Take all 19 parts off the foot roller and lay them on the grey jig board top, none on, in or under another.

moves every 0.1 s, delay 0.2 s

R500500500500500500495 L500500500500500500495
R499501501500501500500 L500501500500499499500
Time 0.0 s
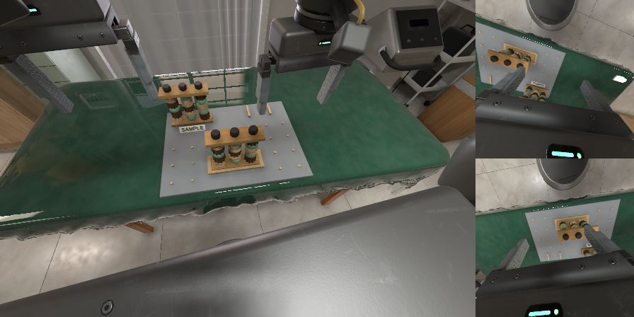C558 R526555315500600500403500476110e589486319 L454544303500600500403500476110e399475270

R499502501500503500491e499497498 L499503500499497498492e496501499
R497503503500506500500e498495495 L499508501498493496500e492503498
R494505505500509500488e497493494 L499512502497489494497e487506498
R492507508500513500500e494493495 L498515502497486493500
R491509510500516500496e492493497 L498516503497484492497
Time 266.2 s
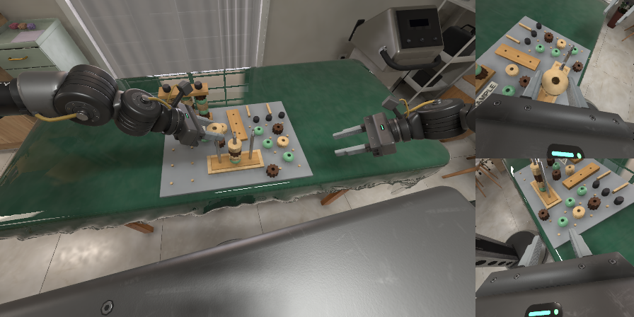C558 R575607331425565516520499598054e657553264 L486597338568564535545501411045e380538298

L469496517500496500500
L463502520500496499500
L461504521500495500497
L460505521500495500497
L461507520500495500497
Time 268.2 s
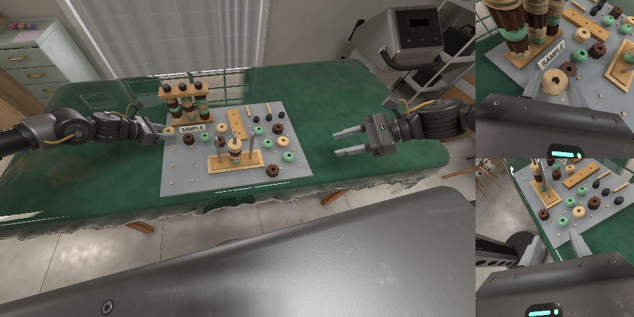C558 R575607331425565516520499598054e657553264 L436633365560564547562500422045e365562283

L500515500
L500513501
L500512500
L500509500
hold
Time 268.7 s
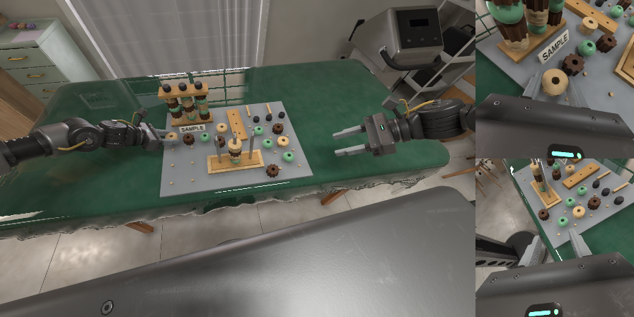C558 R575607331425565516520499598054e657553264 L436641365560564547562500422045e366567284

hold
hold
L500499500500500500515
L500500500500500500509
hold
hold
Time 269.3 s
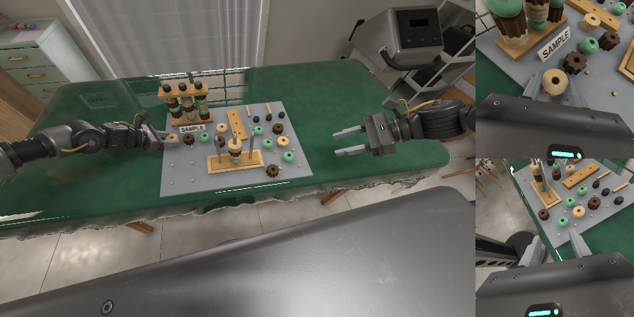C558 R575607331425565516520499598054e657553264 L436642365560564548562500422054e367567284

L500500500500500500497
hold
L500499500500500500497
L500499499500500500497
hold
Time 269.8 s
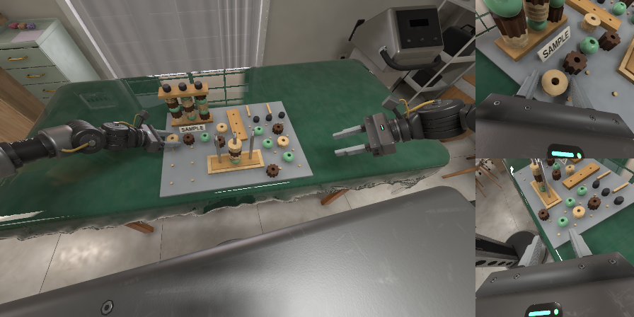C558 R575607331425565516520499598054e657553264 L437642365560564547562500422057e367567284

L499500500
hold
hold
hold
L499495499
L498489499
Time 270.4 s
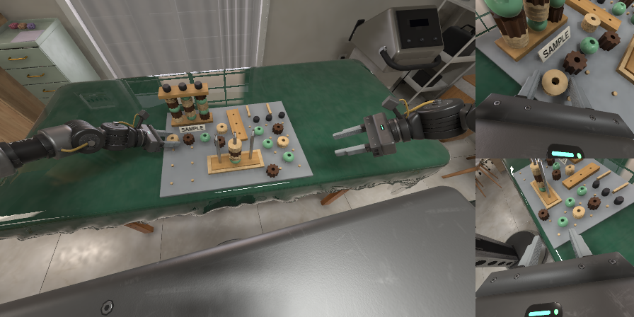C558 R575607331425565516520499598054e657553264 L436642365560564548562500422054e367567284

L497481498
L498475496
L501469493
L507466490
L516465487
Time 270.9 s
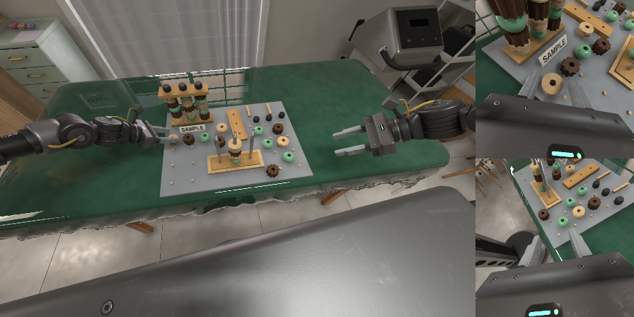C558 R575607331425565516520499598054e657553264 L436633364560564548562500422054e364563282

L524466485500501500500e498478500
L528466484
L529465484500502500500
L528466483
L528465483
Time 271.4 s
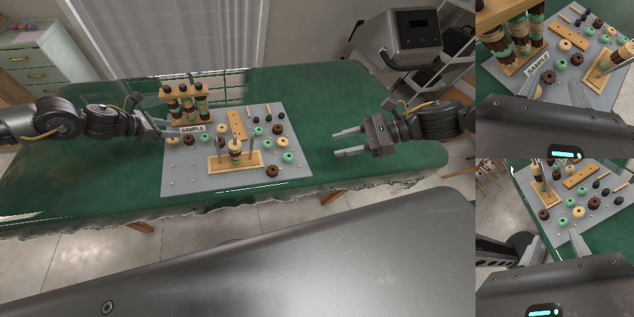C558 R575608331425565516520499598054e657553264 L446617357560564547562500421054e362553281

L529468484500501500500
L531471485
L532474486500499500500e514480514
L532479489500495500500
L531483492500490500500
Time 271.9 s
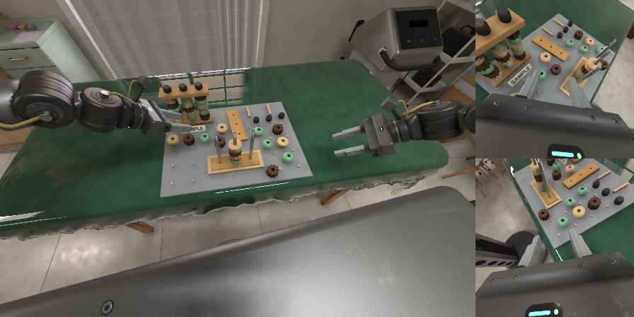C558 R575608331425565516520499598054e657553264 L462599348560564547561501421054e366542286

L531488494500485500500e533477526
L530492495500483500500
L530496496500483500500
L529496496500483500500
L528498495500484500500
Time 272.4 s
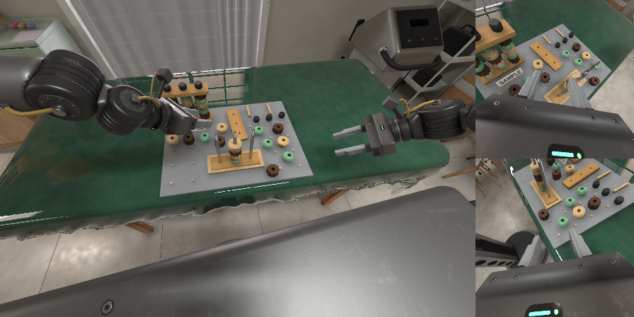C558 R575607331425565516520499598054e657553264 L478592344547564560578500438054e385529299

L527498496500484500500
L527499496500484500500
L526498496500483500500e588463506
L525499495500484500500
L521502496500486500500
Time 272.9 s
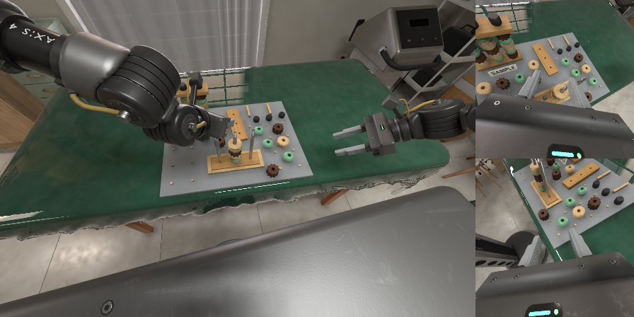C558 R575607331425565516520499598054e657553264 L492591342529564571593500462054e423512308

L516507497499490500500
L507510499499494500500
L501512500
L499511499
L500509499
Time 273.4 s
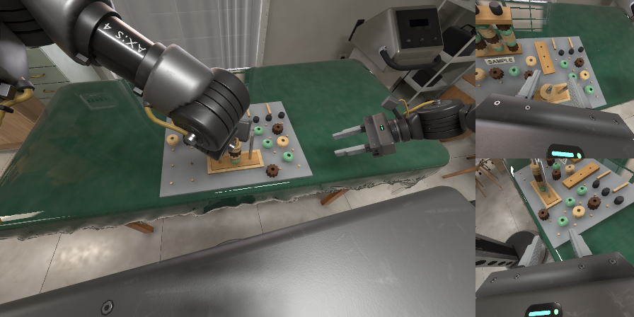C558 R575607331425565516520499598054e657553264 L499594341518564574597500477054e444508308

L500506499
hold
hold
hold
L500503500
L500507500
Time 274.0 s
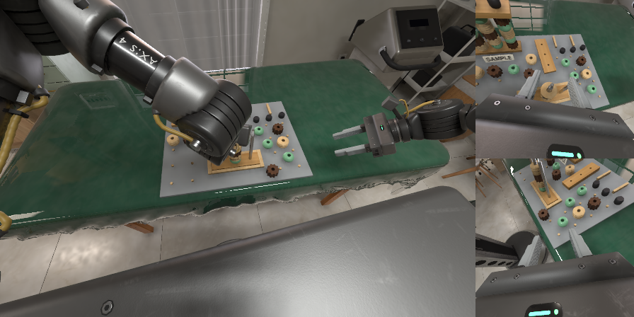C558 R575607331425565516520499598054e657553264 L499597341518564574597500477054e446511309

L499512500
L499515500
L499516500
L499517500
L500516500e507511503
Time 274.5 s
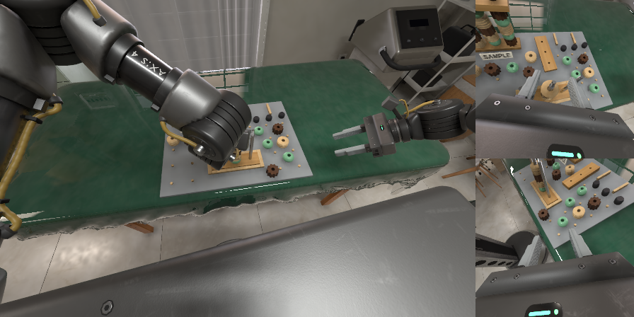C558 R575607331425565516520499598054e657553264 L499603341518564574597500477054e447515310

L500517499
L500516499
L499517500
L499517500
L499517500
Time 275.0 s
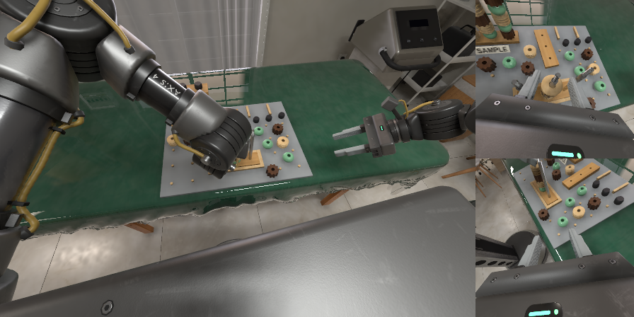C558 R575608331425565516520499598054e657553264 L499613341518564574597500477054e450524313

L500514499
L500511499
hold
L500502500
L500500500
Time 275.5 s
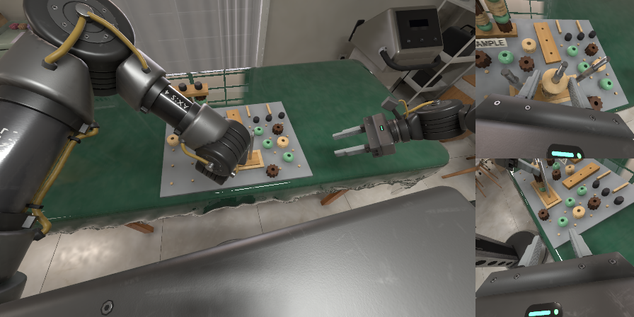C558 R575608331425565516520499598054e657553264 L499619341518564574597500477054e451530314

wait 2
L500500500500500500497
L499500500500500500497
hold
L500500500500500500497
hold
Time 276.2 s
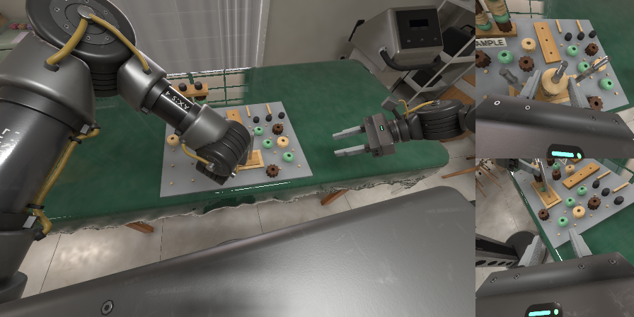C558 R575607331425565516520499598054e657553264 L499619341518564574597500477051e451530314

L500500499500500500497
hold
L499499500500500500497
hold
L500500500500500500497
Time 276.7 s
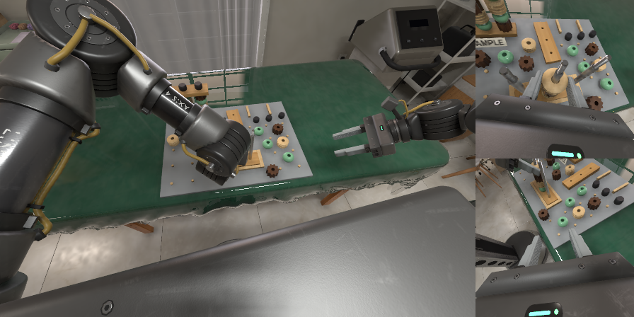C558 R575608331425565516520499598054e657553264 L499619341518564574597500477045e451530314

L500500500500500500497
L500500500500500500497
L500497500500500500497
L500492499500500500497
L499486499500500500497
L499480500501500500497
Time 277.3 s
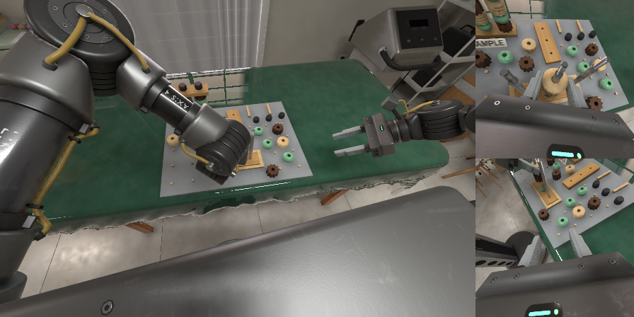C558 R575608331425565516520499598054e657553264 L499618341518565574597500477044e451528313

L499478500500500500497
L500477500500500500497
L499478501500500500497
L499477500500500500497e496478493
L500477500500500500497
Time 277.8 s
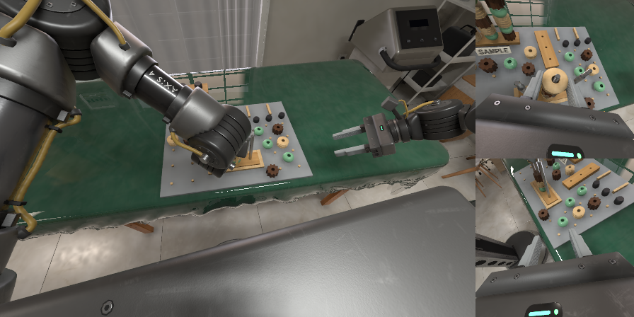C558 R575608331425565516520499598054e657553264 L499608341518564575597500477044e449521312

L500477500500500500497
L499477500500501500500
L496477501500503500500
L491483502500507500500
L483491504500513500500
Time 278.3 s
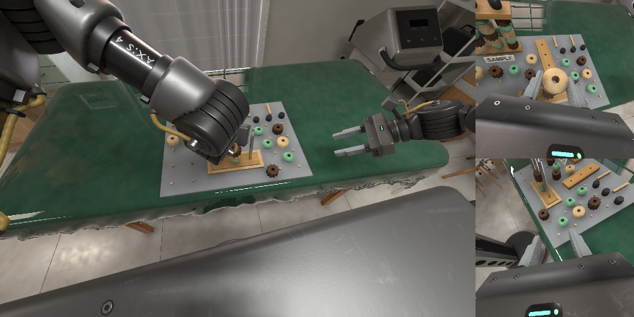C558 R575607331425565516520499598054e657553264 L498595341519565574597500475044e443509308

L477499506500518500497
L473501507500520499497
L471500507500521499497
L470500506500521499497
L471501506500521500497e425537470
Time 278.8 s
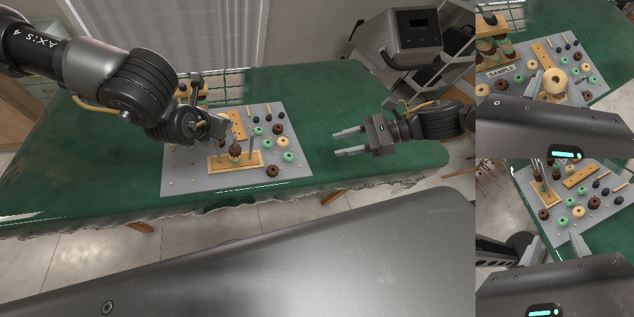C558 R575607331425565516520499598054e657553264 L489593343537565567587500451044e413517308

L473503505500521499497
L473507505500519499497
L471513506501514499497
L469521505501507499497e473522480
L469529504500499500500
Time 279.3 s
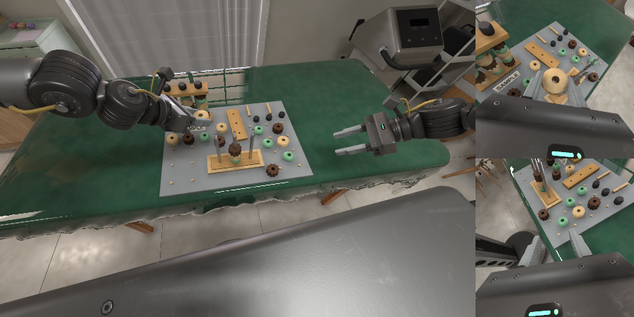C558 R575606331425565516520499598054e657553264 L474594346557565550566500425044e377534295

R500500500 L472535504500494500500
L475538503500492500500
L476538503500492500500
L475538503500492500500
L476537503500492500500
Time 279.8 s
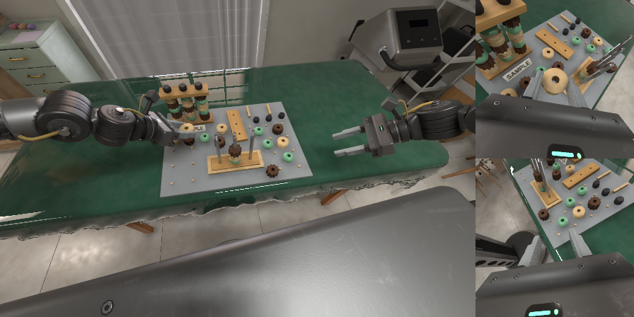C558 R575608331425565516520499598054e657553264 L458614349555564554570500428044e366551285

L478536502500492500500
L483533502500494500500e496521492
L489530502
L495524502
L498520500
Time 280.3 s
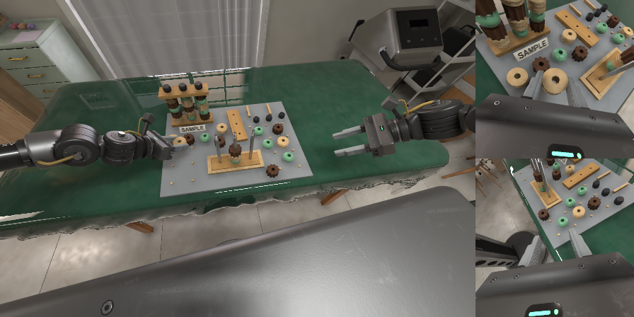C558 R575607331425565516520499598054e657553264 L449630350549564559577500436044e363563280

L499516499
L500515499
L500514500
L499512500
L499508499
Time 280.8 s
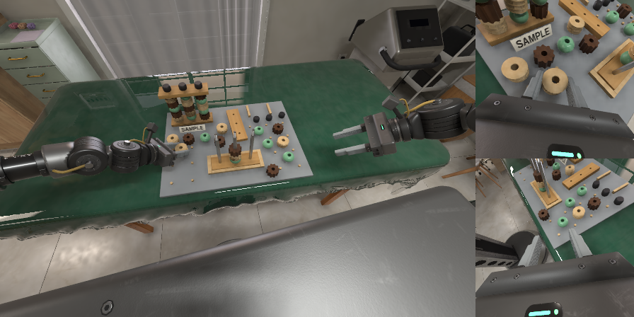C558 R575607331425565516520499598054e657553264 L448640350549564559577500436044e364569280

L499504499
hold
hold
hold
L500499500500500500514
L500499500500500500510
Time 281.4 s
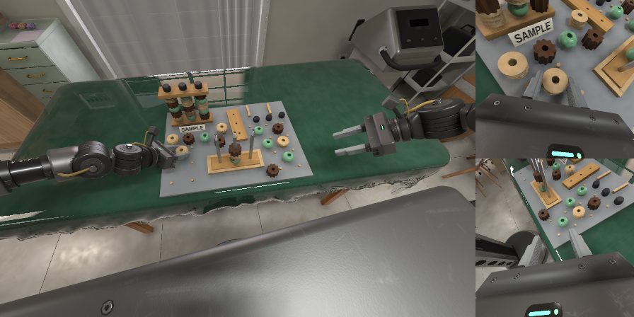C558 R575607331425565516520499598054e657553264 L448642350549564559577500436044e364571279

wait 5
L500500500
hold
hold
L499496500
L499490499
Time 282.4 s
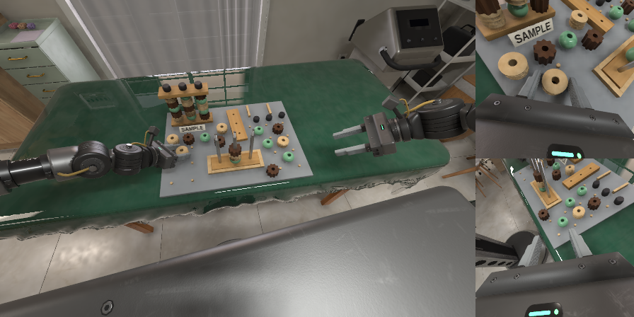C558 R575607331425565516520499598054e657553264 L448642350549564559577500436054e364571279

L497481498
L498474496e494480498
L500468495500501500500
L506464494500503500500
L515462494500505500500
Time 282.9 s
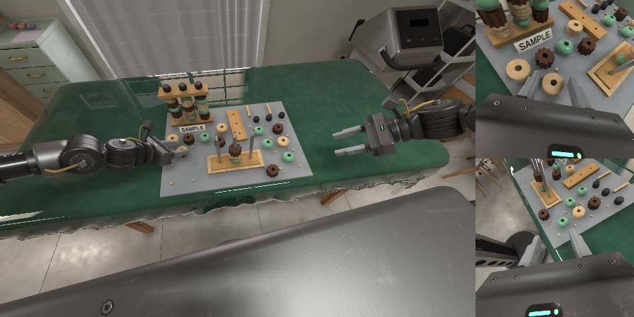C558 R575607331425565516520499598054e657553264 L447634349549564559577500436054e362567279

L522460495500507500500
L526460496500508500500e509469515
L526460495499508500500
L526461494499508500500
L526462495500508500500
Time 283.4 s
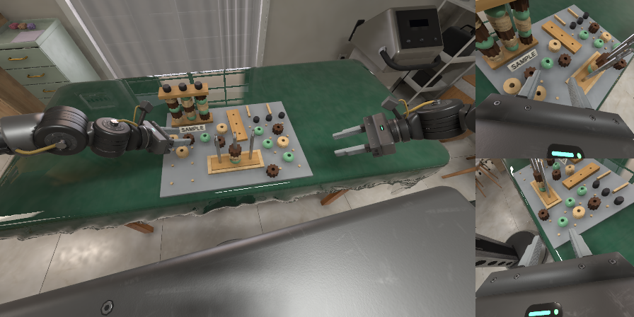C558 R575607331425565516520499598054e657553264 L458611346555564553569500428054e364549284

L527467494500507500500
L529472494500504500500
L529478495500495500500
L528485497500486500500
L528489498500482500500e545468530
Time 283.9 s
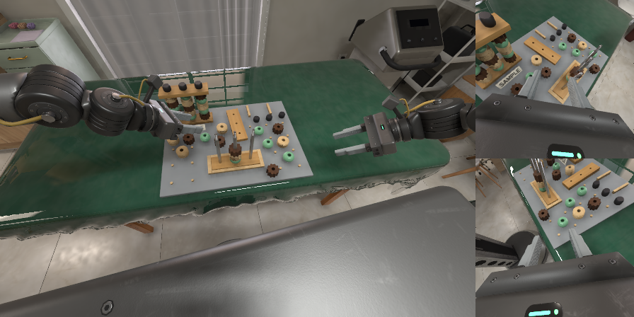C558 R575607331425565516520499598054e657553264 L472595343558564550565500424054e373537291

L529492498500481500500
L527495498500481500500
L527497498500481500500
L526497498500481500500
L526497498500481501500
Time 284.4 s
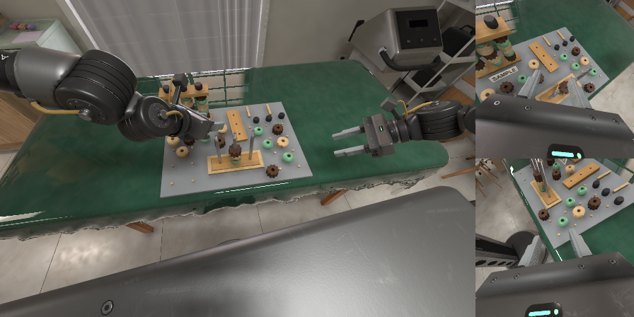C558 R575608331425565516520499598054e657553264 L485593342542564564584500446054e394524303

L524498498500481501500
L522500498500482501500
L515506498500488500500
L509512499500494500500
L503516499e517509501
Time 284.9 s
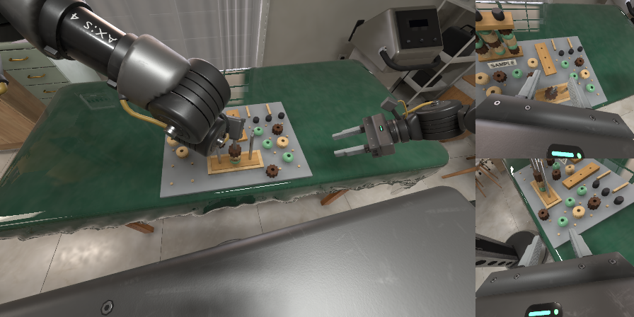C558 R575608331425564516520499598054e656553264 L497593341519564574597500475054e442507307

L501518499
L501520499
L501521499
L500524500
L499525500
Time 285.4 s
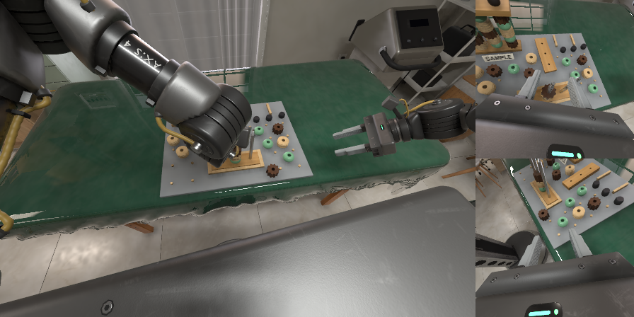C558 R575607331425565516520499598054e657553264 L499601341518564574597500477054e448513309

L499525500
L499524499
L500525499
L500525500
L500525501e500526506
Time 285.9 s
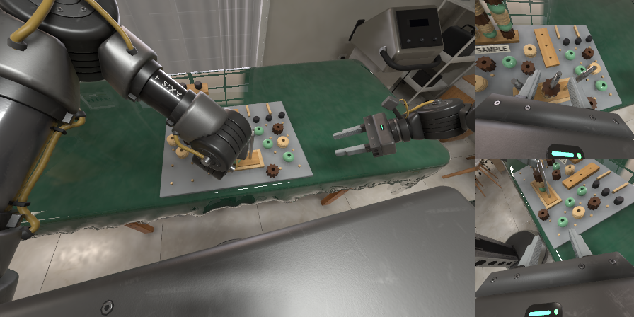C558 R575607331425565516520499598054e657553264 L499613341518564574597500477054e451522312

L500523501e495531507
L500519500
L500514500
hold
L500502500
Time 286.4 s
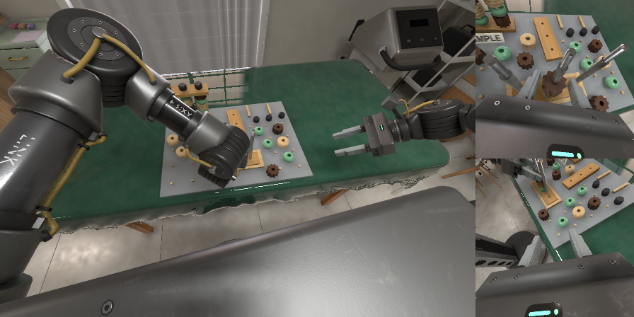C558 R575607331425565516520499598054e657553264 L499625341518564574597500477054e450537315

hold
hold
L500500500500500500497
hold
L500500499500500500497
L499500499500500500497
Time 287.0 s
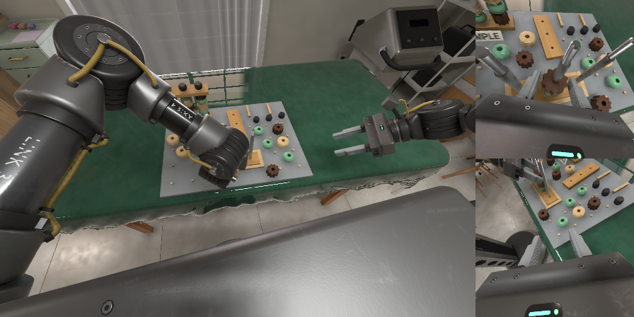C558 R575607331425565516520499598054e657553264 L499626341518564574597500477054e450537315

hold
L500499500500500500497
hold
L500500500500500500497
hold
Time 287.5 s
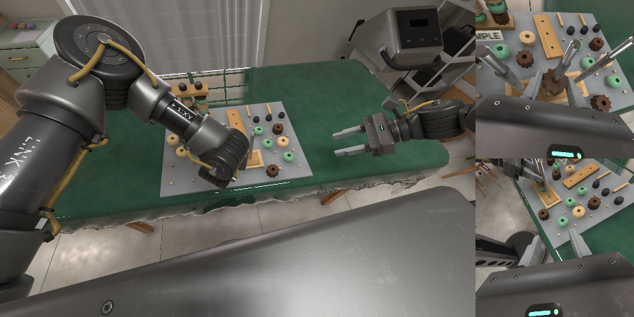C558 R575607331425565516520499598054e657553264 L499626341518564574597500477045e450537315

L500500500500500500497
L500498500500500500497
L500493500500500500497
L500487500500500500497
L500481500500500500497
L500479500500500500497
L499478500500500500497
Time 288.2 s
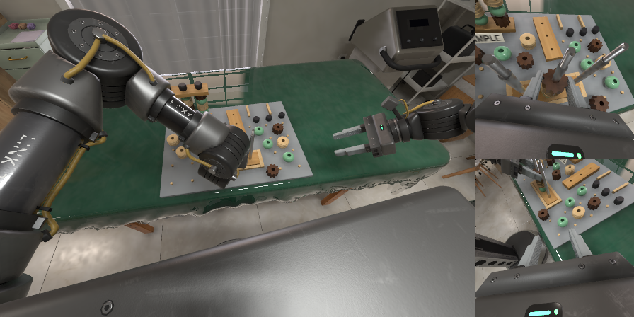C558 R575607331425565516520499598054e657553264 L499623341518564574597500477044e450535315

L499478500500500500497
L500477500500500500497
L500478500500500500497
L500478499500500500497
L500478500500500500497e500476493
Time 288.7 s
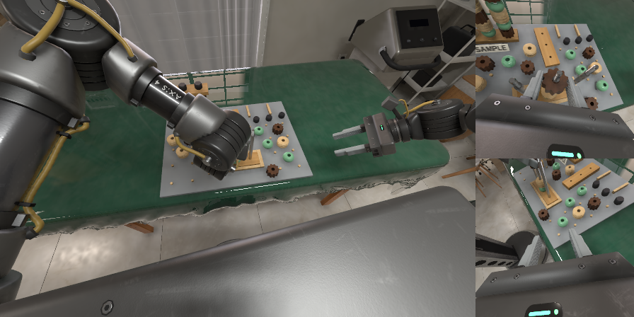C558 R575607331425565516520499598054e657553264 L499612341518564574597500477044e448525313

L500478500500500500497e503470489
L500478499e503470488
L500478499500500500497
L496478500500502500497
L491482500500506500497
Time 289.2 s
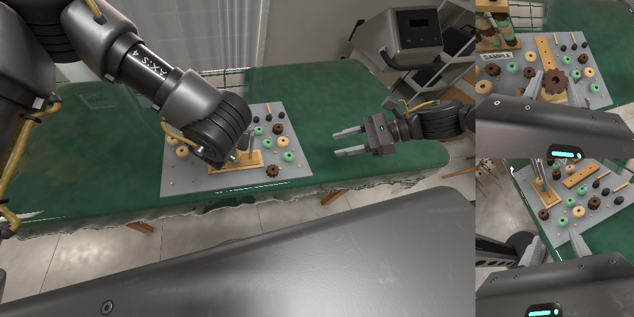C558 R575607331425565516520499598054e657553264 L499600341518564574597500477044e448510308

L485487499500511499497
L479493499500516499497e422519504
L475498499500519500497
L473500500500520500497
L473500499500520500497
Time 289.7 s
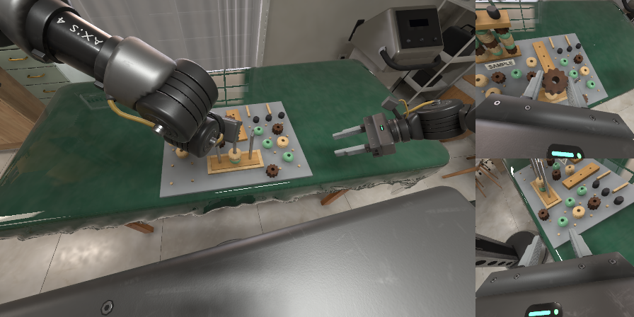C558 R575607331425564516520499598054e656553264 L494593340528564571593500463044e427510308

L475501497500520499497
L476502496500521499497
L476505496500521499497
L475510495500517500497
L472517494500509500497
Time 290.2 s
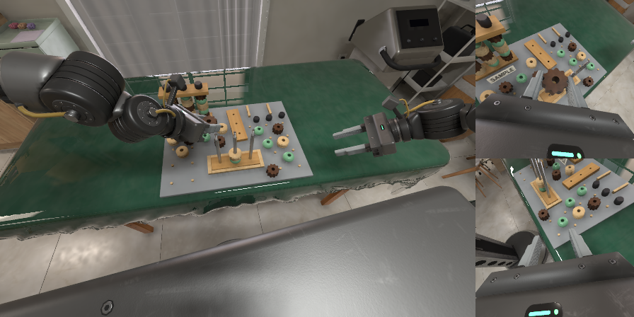C558 R575607331425565516520499598054e657553264 L481593340551565557575500433044e385530300

L471524494500502500500
L472530494500496499500
L474534494500492499500e481528482
L474538494500491500500
L475538495500491501500
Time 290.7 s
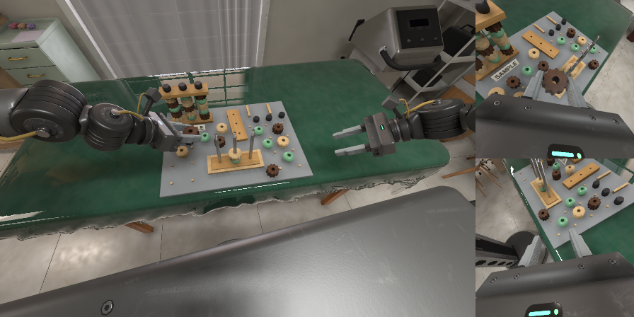C558 R575607331425565516520499598054e657553264 L467602337558564550565500424044e367545287

L477539495500491500500
L479538494500492500500
L481536494500493500500
L485532496500494500500e495525484
L492526498
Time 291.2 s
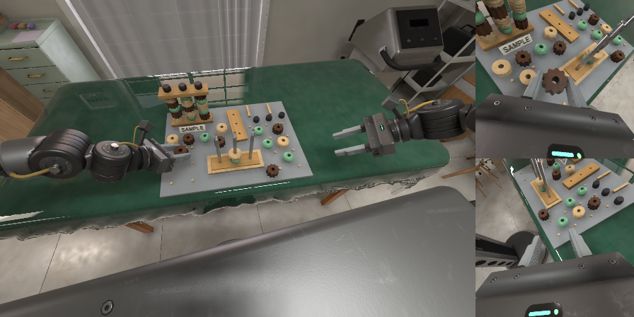C558 R575607331425565516520499598054e657553264 L455622334550564558576500435044e360562276

L496522499
L498519500
L499516500
L499514500
L500513499
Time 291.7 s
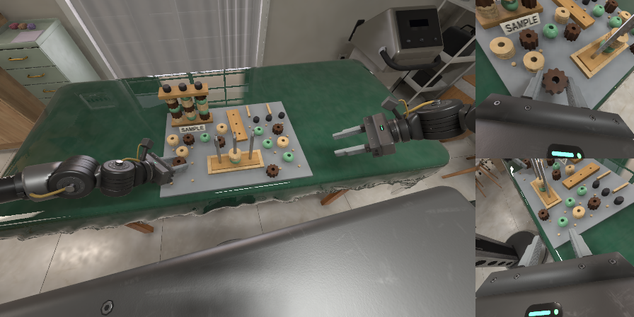C558 R575607331425565516520499598054e657553264 L450636333547564561579500439044e358573271

L500511500
L501508500
hold
hold
hold
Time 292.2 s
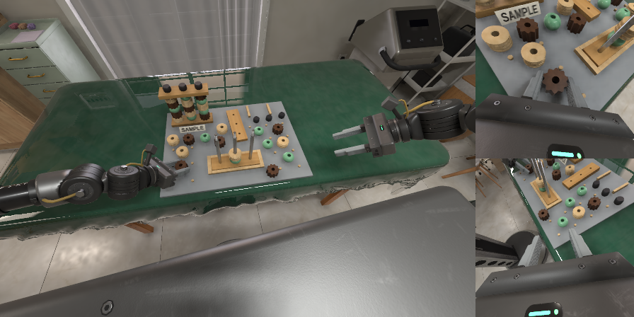C558 R575607331425565516520499598054e657553264 L450642333547564561579500439044e359578270

L499500500500500500514
L499500500500500500510
hold
hold
hold
hold
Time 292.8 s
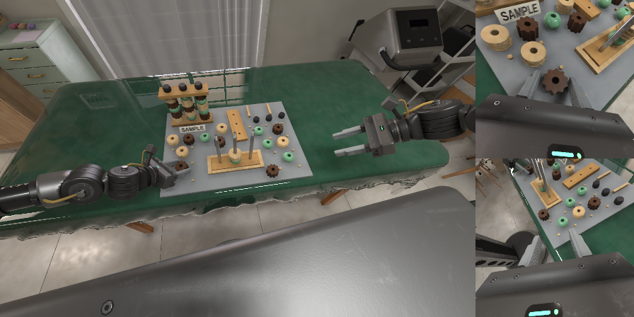C558 R575607331425565516520499598054e657553264 L450642333547564561579500439054e359578269

L500495499
L499489498
L498481497
L498474497e494479502
L501469497500502500500
L505465499500503500500
L513462502500506500500
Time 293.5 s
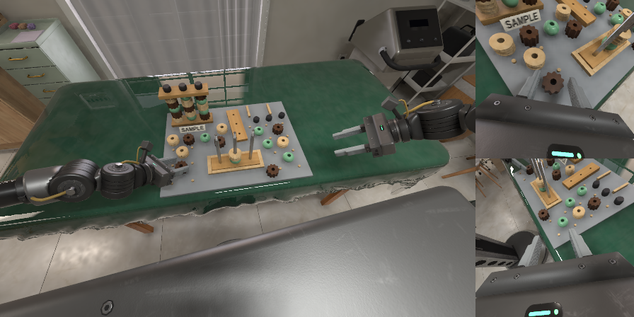C558 R575607331425565516520499598054e657553264 L449633332547564561579500439054e357570270

L520459506500508500500e509463523
L523458508500509500500
L524459508500509500500
L524461508500509500500
L525461508500509501500
